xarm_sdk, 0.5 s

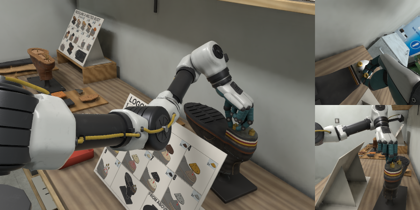R 492 -596 237, 0 0 -100, -42 -91 1, 10, tips 15 33 124, 23 59 125, 6 58 124, -10 43 56, -22 42 51. Base. Camera -267 -396 658, 90 4 -44, 7 -100 4
arm.set_servo_cartesian([491.5, -596.2, 237.4, 179.7, 0.1, -24.8])
arm.set_gripper_position(88)
arm.move_thumb(15.2, 33.4, 124.4)
arm.move_index(23.4, 58.6, 125.1)
arm.move_middle(5.9, 58.1, 124.4)
arm.move_ring(-10.4, 43.2, 55.6)
arm.move_little(-22.0, 42.2, 50.9)
base.move(0.0, 0.0, 0.0)

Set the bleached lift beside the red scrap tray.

arm.set_servo_cartesian([490.5, -597.9, 236.3, 180.1, 0.1, 28.9])
arm.set_gripper_position(0)
arm.move_thumb(17.8, 47.3, 120.0)
arm.move_index(22.5, 54.0, 123.6)
arm.move_middle(5.9, 54.6, 122.9)
arm.move_ring(-10.6, 43.5, 55.4)
arm.move_little(-21.5, 41.9, 51.3)
